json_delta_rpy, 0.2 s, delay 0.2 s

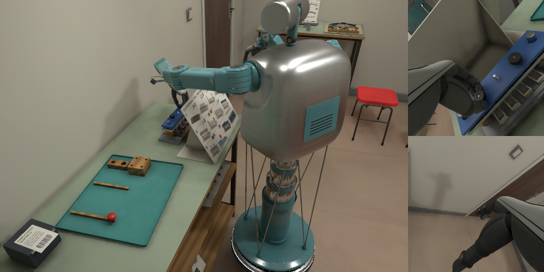R 516 -181 242, 0 0 -100, 100 0 0, 96, tips 15 -12 123, 21 106 124, 4 106 125. L 509 279 121, 0 -1 -100, 87 50 -1, 18, tips 15 -30 124, 24 -65 125, 6 -63 125. Base. Camera -795 865 898, 72 -40 -57, -50 -86 -3

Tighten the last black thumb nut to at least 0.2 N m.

{"left": {"position": {"x": -1.0, "y": -0.5, "z": -1.1}, "rotation": {"roll": -0.2, "pitch": 0.0, "yaw": 18.1}, "grip": 0.23, "thumb": {"thumb_x": 0.0, "thumb_y": 1.3, "thumb_z": -0.1}, "index": {"index_x": -0.5, "index_y": -2.4, "index_z": -0.1}, "middle": {"middle_x": -0.7, "middle_y": -2.6, "middle_z": 0.1}}}
